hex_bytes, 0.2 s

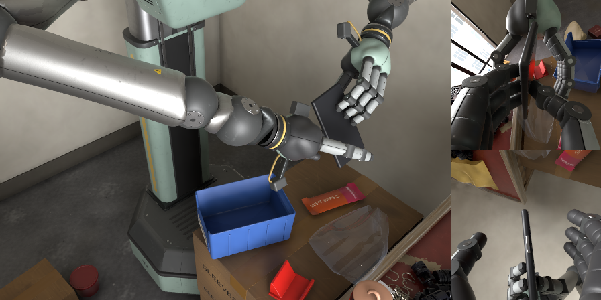R 205 507 560, 81 51 28, -52 43 74, 99, tips 0 -59 145, 23 57 146, 0 57 147, -23 57 147. L 216 449 603, -43 48 -76, -54 54 64, 2, tips 0 11 144, 23 -9 146, 0 -9 146, -23 -9 147. Camera 711, 0 67 74, 100 1 0

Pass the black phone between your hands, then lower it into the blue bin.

838803754800800800363800800800800800800800800800800800800800800800800800800FFF8008008008008008008008008008008057F4
